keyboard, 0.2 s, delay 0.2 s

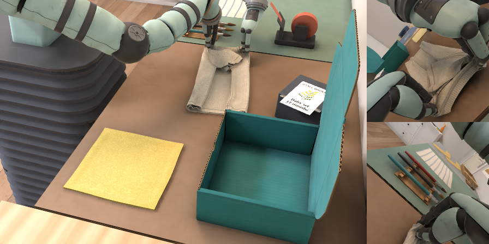R 81 607 1132, -1 100 0, 36 0 93, 0, tips 12 29 105, 20 40 105, 5 41 107. L 187 607 1100, -1 100 -3, 29 3 96, 2, tips 10 -34 105, 14 -47 106, 4 -49 104. Base. Camera 642, 0 63 78, 100 0 0

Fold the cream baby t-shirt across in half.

R> d2 r3 w9 L> d1 r4 w6 i1 x2
